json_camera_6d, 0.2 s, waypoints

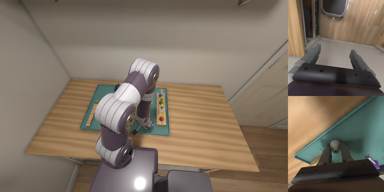R 18 202 810, 12 44 89, -87 -39 30, 31. L -468 418 325, 0 61 79, -7 79 -61, 94. Base. Head -86 52. Camera 1588, 0 -61 -79
{"right": {"position": [0.018, 0.202, 0.810], "rotation": [-0.479, 0.811, -0.337, -0.870, -0.388, 0.304], "gripper": 0.031}, "left": {"position": [-0.468, 0.418, 0.325], "rotation": [0.997, 0.056, -0.045, -0.071, 0.787, -0.613], "gripper": 0.094}, "base": [0.000, 0.000, 0.000], "head": [-1.499, 0.909]}

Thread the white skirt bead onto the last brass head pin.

{"right": {"position": [0.018, 0.194, 0.801], "rotation": [-0.480, 0.811, -0.336, -0.870, -0.389, 0.303], "gripper": 0.028}, "left": {"position": [-0.468, 0.418, 0.325], "rotation": [0.997, 0.055, -0.045, -0.071, 0.787, -0.613], "gripper": 0.094}, "base": [0.000, 0.000, 0.000], "head": [-1.497, 0.909]}
